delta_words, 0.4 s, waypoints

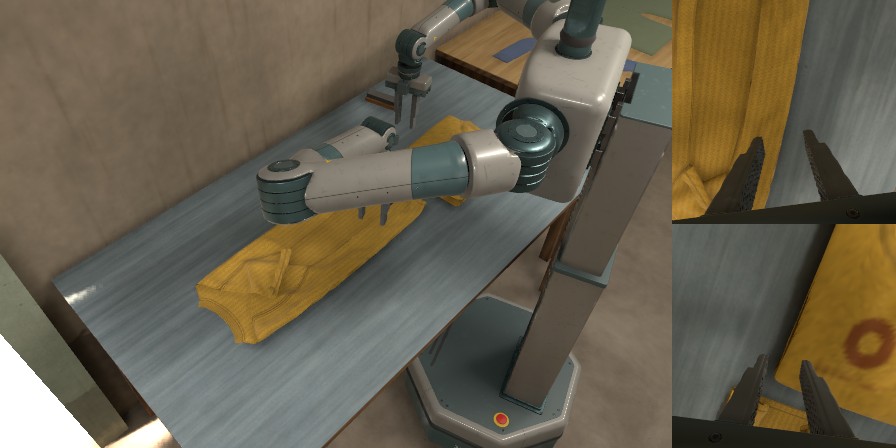R 185 1044 1412, 0 100 -2, 86 -1 -51, 39. L 63 1023 985, -1 100 -1, 91 1 -41, 48. Base. Camera 1185, -2 73 68, 100 3 0

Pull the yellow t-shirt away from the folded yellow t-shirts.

R left 91 down 36 near 47 tipnear 18 cw 9 tipleft 10 open 8 L right 100 down 53 away 123 tipnear 13 cw 14 tipleft 10 B500500500
